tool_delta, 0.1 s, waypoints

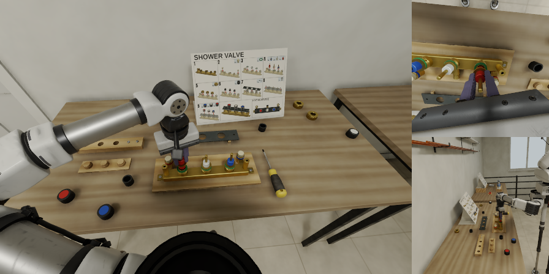R -78 452 327, 0 100 0, -92 0 -39, 21. Base. Head -6 47. Camera 563, 0 73 68, 100 0 0

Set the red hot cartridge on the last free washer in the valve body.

R500500502500500499490 B500500500
